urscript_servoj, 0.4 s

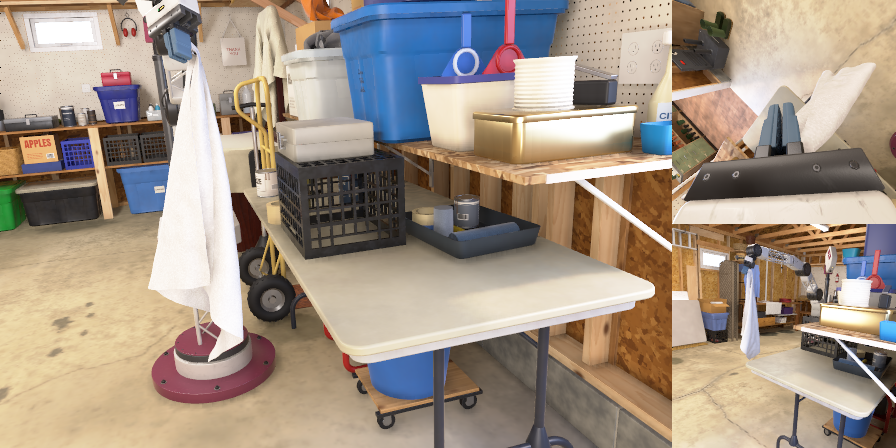R joints 91 36 3 50 3 62 -137, 10 -1165 1330, 4 -50 -87, -70 61 -39, 3. Camera -3 -2274 1270, 25 93 -27, 96 -28 -6
servoj([1.5880, 0.6309, 0.0457, 0.8685, 0.0608, 1.0754, -2.3854])
rq_move(246)

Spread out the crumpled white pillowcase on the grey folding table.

servoj([1.5881, 0.6313, 0.0452, 0.8674, 0.0609, 1.0770, -2.3854])
rq_move(247)
